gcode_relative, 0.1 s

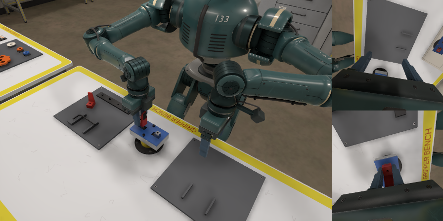R 428 -43 898, 0 0 -100, -100 1 0, 24. L 429 225 982, 1 0 -100, 100 0 1, 85. Base. Camera 825 345 1459, -60 -42 -68, -59 80 3

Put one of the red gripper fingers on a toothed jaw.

T1 G91 G1 X0.0 Y0.0 Z0.0 A0.0 B0.0 C0.0 S0.3
